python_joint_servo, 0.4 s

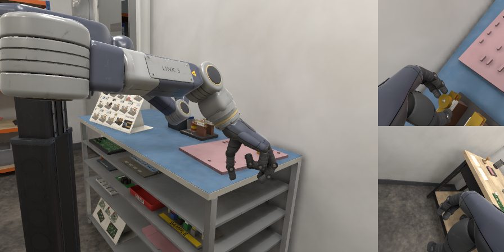R joints 65 97 -94 113 64 -60 58, 492 -240 175, 1 0 -100, 100 0 1, 49, tips 15 14 125, 24 79 126, 6 78 125, -10 40 66, -21 40 60. L joints 33 56 43 69 -6 -88 -51, 458 625 114, 1 0 -100, -94 -34 -1, 27, tips 15 -26 124, 24 -68 126, 6 -69 126, -10 -42 57, -22 -41 51. Torso joints 620. Base. Camera 366 -798 428, -2 97 -25, 100 3 4
right.servo_j([1.131, 1.700, -1.647, 1.971, 1.113, -1.047, 1.009])
right.gripper.move(0.049)
right.move_thumb(0.015, 0.014, 0.125)
right.move_index(0.024, 0.079, 0.126)
right.move_middle(0.006, 0.078, 0.125)
right.move_ring(-0.010, 0.040, 0.066)
right.move_little(-0.021, 0.040, 0.060)
left.servo_j([0.579, 0.969, 0.755, 1.203, -0.112, -1.534, -0.890])
left.gripper.move(0.027)
left.move_thumb(0.015, -0.026, 0.124)
left.move_index(0.024, -0.068, 0.126)
left.move_middle(0.006, -0.069, 0.126)
left.move_ring(-0.010, -0.042, 0.057)
left.move_little(-0.022, -0.041, 0.051)
torso.move(0.620)
base.move(0.000, 0.000, 0.000)

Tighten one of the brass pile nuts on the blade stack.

right.servo_j([1.131, 1.701, -1.645, 1.970, 1.116, -1.048, 1.008])
right.move_thumb(0.015, 0.014, 0.124)
right.move_little(-0.022, 0.040, 0.059)
left.servo_j([0.319, 0.922, 0.761, 1.300, -0.728, -1.322, 0.128])
left.gripper.move(0.034)
left.move_thumb(0.015, -0.023, 0.124)
left.move_index(0.024, -0.073, 0.125)
left.move_middle(0.006, -0.072, 0.125)
left.move_ring(-0.010, -0.041, 0.063)
left.move_little(-0.021, -0.040, 0.059)
torso.move(0.619)
